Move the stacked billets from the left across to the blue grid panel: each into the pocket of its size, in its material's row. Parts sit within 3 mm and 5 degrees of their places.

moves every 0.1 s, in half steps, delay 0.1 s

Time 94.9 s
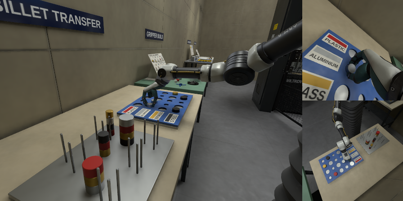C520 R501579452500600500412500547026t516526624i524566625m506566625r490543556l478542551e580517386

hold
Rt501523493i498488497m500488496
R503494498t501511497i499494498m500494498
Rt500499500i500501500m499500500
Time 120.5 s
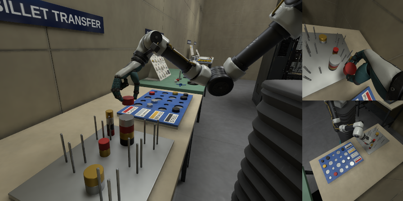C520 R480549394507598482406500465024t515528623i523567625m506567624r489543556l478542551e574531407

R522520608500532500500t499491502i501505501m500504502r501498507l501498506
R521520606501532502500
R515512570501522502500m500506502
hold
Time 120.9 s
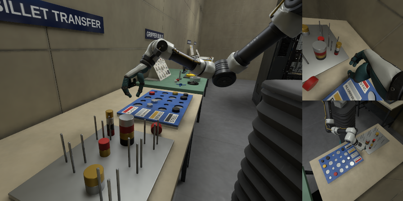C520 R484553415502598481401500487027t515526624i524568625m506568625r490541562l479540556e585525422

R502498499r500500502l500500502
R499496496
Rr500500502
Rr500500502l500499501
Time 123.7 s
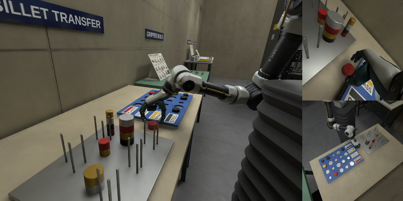C520 R505577401500600500401500514062t515509624i524585625m506585626r490541566l478539560e607545395

hold
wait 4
R498498497
R496498498
hold
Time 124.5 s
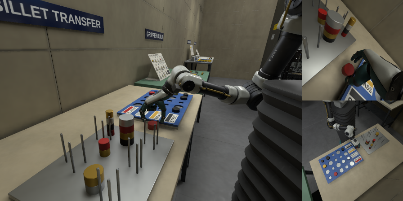C520 R505577401500600500401500514062t515509624i524585625m506585626r490541566l478539560e607545395

hold
hold
R503510500t500508500i500493500m500494500
R504522502t500514500i500487500m500488500
R503526500m500488500
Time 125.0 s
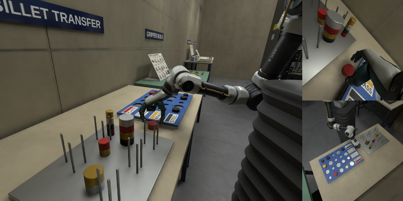C520 R505579401500600500401500514055t515512624i524582625m506582626r490541566l478539560e608545395

R500518500t501503500i500498500m500498499
Rt502517497i499493499m500493498r500500498l501500498
R500504497t503534489i498485497m499486495r500500497
Rt504543482i498478494m499479492l501500497
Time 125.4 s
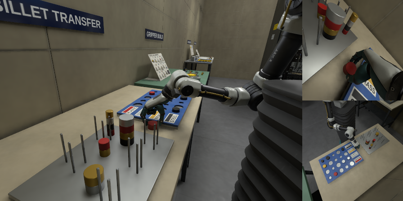C520 R505582402500600500401500514041t515520624i524576625m506575625r490541565l478539560e608545394

Rt504541483i498478494r500500497l501500497
Rt505542482i497474493m500477492r500500497
R499496498t505541483i497475493l500500498
R500476497t504538485i497477494m500479493r499500497l500500498
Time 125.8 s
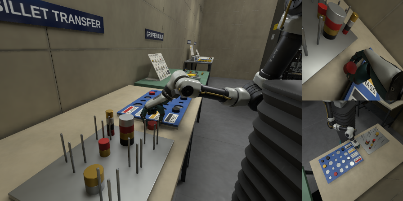C520 R505582402500600500401500514037t515523624i524575625m506574625r491540561l479539556e608545394

R500454503500502500500t503534488i497481496m500482495l500500498
R497442522500504500500t503529490i497484496m500485495r500501497l500501498
R496444549500506500500t502525493i498486497m500487496l500501498
R494452579500508500500t502521494i498487497m500488496r500501498l500501498
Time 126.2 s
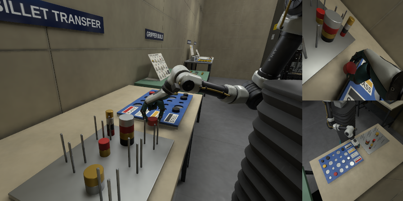C520 R505576403500600500401500515038t515522624i524575625m506574625r490540559l479540553e607544398

R492464599500510500500t501520495m500489497
R490474613500512500500i498488498r499501499l500501499
R488478614500514500500t502525493i498486497m500487496
R490478613500514500500t503530491i498484497m500485496
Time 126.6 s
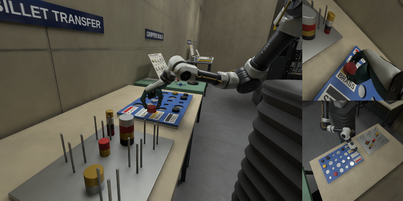C520 R504568425500600500403500522038t515521624i524574625m506574625r490542557l478541551e607528424

R490480613501512502500t503533489i498482496m500484495r500501499
R490486613503512500500t503534488m499483494
R490492613502514499500
R490496613500514500500t503533490m499484495
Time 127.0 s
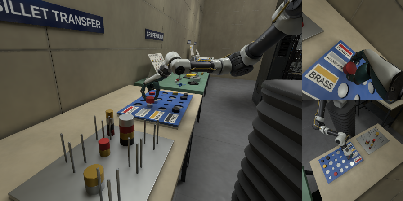C520 R502566447500600500405500531037t514521624i524574625m506574625r490543556l478542551e605515435

R490498616501514502500t503531490i498483496m500485495
R490496616501512502500t503530491i498484496
R490496613501512502500t503527492i498485497m501487496
R490506613503512500500t502525493i498486497m500488496
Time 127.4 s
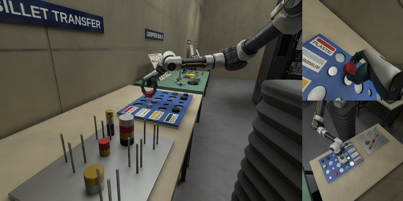C520 R500566468500600499408500538038t514521624i525574625m506573625r490543556l478542551e601512437

R492522606503512500500t502524493i498487497
R493534585502510499500t502524494m500489497
R495536558500508500500
R497528528t502525493m500488496
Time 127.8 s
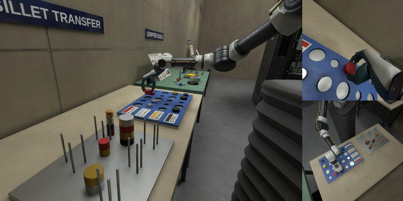C520 R498571491500600499411501546038t514521624i524574625m506574625r490543556l478542551e583512432

R501520507t503527492
R502510496t503528492i498486497m500487496
R502504493t503531490i498484496m500486495
R503498495503500500500t503532490m500485495
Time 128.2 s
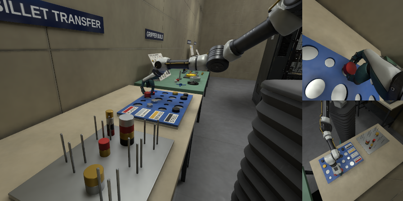C520 R498575493500600499412500547038t515521624i524574625m506573625r490543556l478542551e579513430

hold
hold
Rt503531490
Rt503530491m500486496
hold
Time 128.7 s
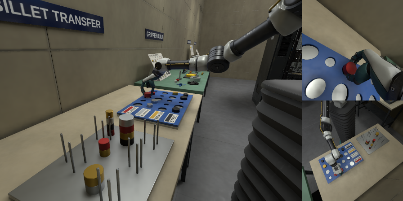C520 R498576493500600500412500547038t514521624i525573625m506573625r490543556l478542551e580513430

Rt503529492i497485497
R503492495t503528492i497486497m499487496
Rt503527492
hold
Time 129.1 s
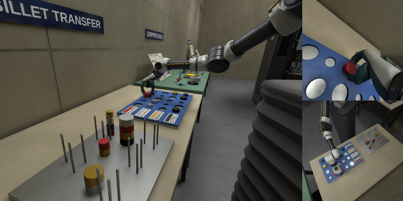C520 R498575493500600500412500547038t515521624i524574625m506573625r490543556l478542551e580513430

hold
R505496496t503528492
R506498498
R504500499
R503504498
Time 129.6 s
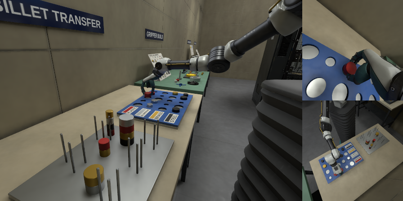C520 R498576493500600500412500547038t515521624i523574625m506573625r490543556l478542551e580513430

R502506496
R503508495
R502506496
R502506496
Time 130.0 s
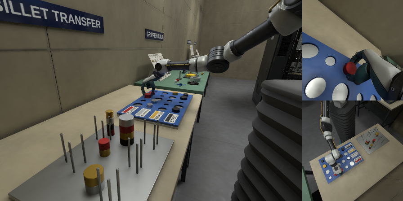C520 R498577493500600500412500547038t515521624i524574625m506573625r490543556l478542551e579514430

R503502498
R505500496
hold
hold
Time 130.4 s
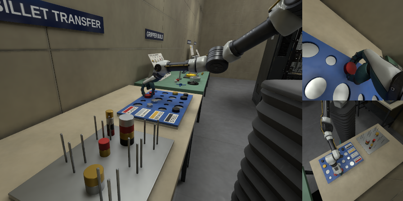C520 R498579493500600500412500547038t515521624i524574625m506573625r490543556l478542551e578514429

R502494496t502524493i499487497m501488496
Rt501510498i499494499m500495499
R502492496t500499500i500501500m500501500
Rt500497500i499503500m499503500
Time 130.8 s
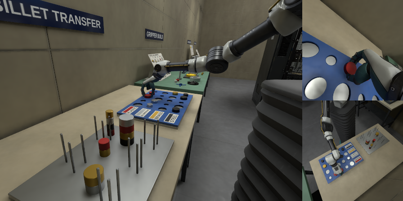C520 R498579493500600500412500547040t515519624i524574625m506574625r490543556l478542551e578514429

R505492496t500496500i500505500m500505500
R505490496t500487500i500513500m500513500r500500503l500499502
R505472496t500489500i500510500m501510500r500499504l501498505
R501454492500498500500t500493500i500505500m501506500r500498507l500499504
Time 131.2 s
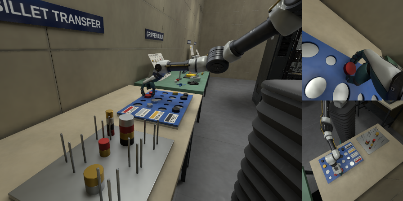C520 R498577493500600500412500547061t515509624i524586626m506585625r490542558l478540553e579514430

R497444464498490501500
R491448431498482501500r500501503l500500502
R488458402496474501500r500500502
R486464389496470501500r500500502
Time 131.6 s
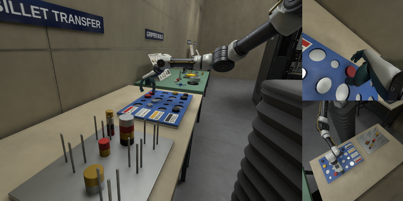C520 R497568482499600499407500538063t514508624i524585626m506586625r490541563l478540557e590513434

R483472383496468501500l500500502
R482476381496468501500r500500502
R481476383494468499500r500499501
R481476383494468499500l501500501
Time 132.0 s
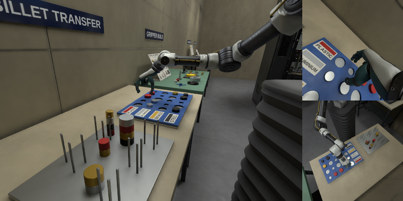C520 R493564463499600498402500520063t514508624i524585626m506586625r490541565l478540558e594513435

R481476383494468499500
R481476383496468501500
R480476385496468501500l500499501
R481476383494468499500
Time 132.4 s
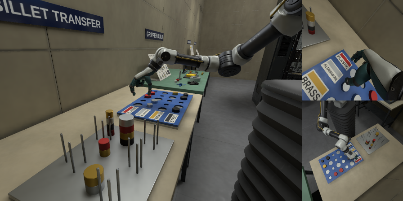C520 R489559437500600494400500495063t514508624i524585626m506586625r490540566l479540559e592520429

R481476383494468499500
R482476384496468498500
R480476385496468498500
R480476385496468498500
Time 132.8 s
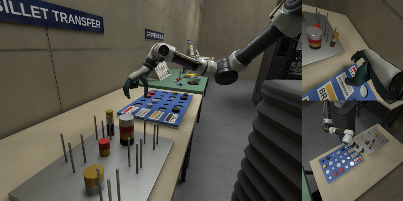C520 R485555414503600492404500474063t514508624i524585626m506586625r490540566l478539560e583527418

R481476383496468498500
R482476384496468498500
R482478384496468498500
R482482384496468498500
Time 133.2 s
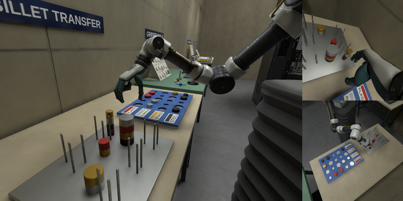C520 R481551392506599490412500453063t514508624i524585626m506586625r490540566l478539560e572532401

R481488383497468500500
R481492383496468498500
R482496381496468498500
R481498383498468497500
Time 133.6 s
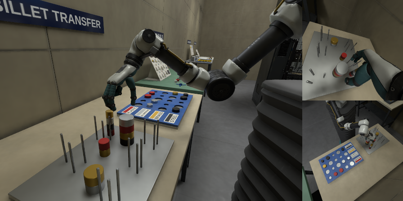C520 R476550369509599489424500435063t514508624i524585626m506586625r490540566l478539560e561532382

R481506383499468498500
R481512383499468498500
R483522386498468497500
R484530387498468497500
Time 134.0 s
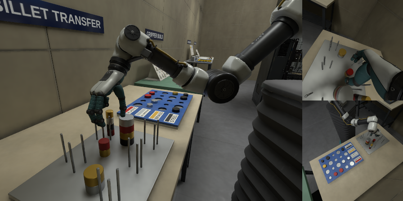C520 R472553346514599490440500420063t514508624i524585626m506586625r490540566l478539560e553527364

R484538390499470498500
R483542396497472500500
R487542413497478500500
R491540438499484498500
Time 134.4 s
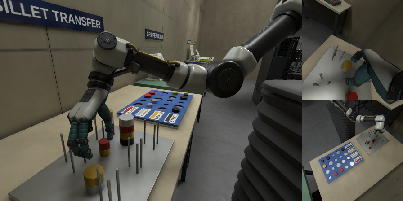C520 R469562326518598492457500410063t515508624i524585626m506586625r490540566l478539560e547519353

R495530465500492500500
R500520487
R503510498
R504504499
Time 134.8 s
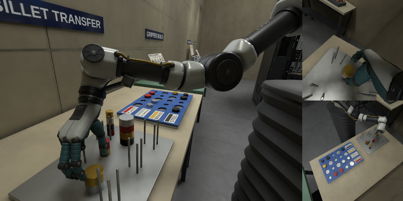C520 R468567322518598493461500408063t515508624i524585626m506586625r490540566l478539560e545516351

R502500499
hold
hold
hold
hold
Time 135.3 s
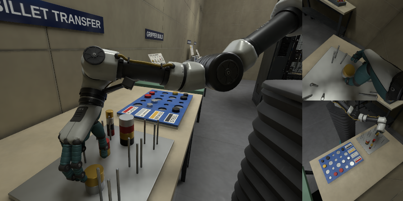C520 R468567322518598492460500408063t515508624i524585626m506586625r490540566l478539560e545516351

hold
R503498500
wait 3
R502512499t500512500i500489500m500488500
R500524497
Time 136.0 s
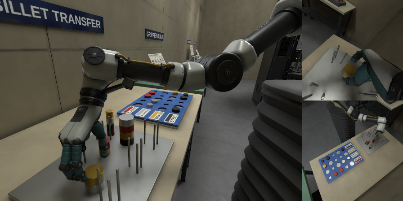C520 R468568322518598492460500408062t515508624i524585626m506585625r490540566l478539560e545516351

R500526497t500512500i500488500m500488500
R500516497t500510500
R503508500t500499500i500499500m500499500
Rt502516496i499491498m500492497r500501499l501500498
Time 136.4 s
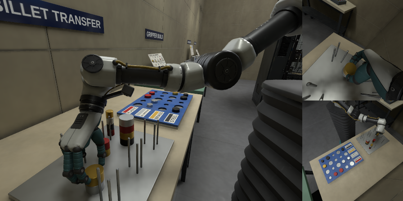C520 R467572322518598492461500408041t514519625i524574626m506574626r490540566l478539560e544515351

Rt504533489i498483495m499484494r500500497l501500497
Rt505544482i497476493m499478491
Rt505542483m499479492r500500497l501500497
Rt505543482i497475492m499477491r500500497
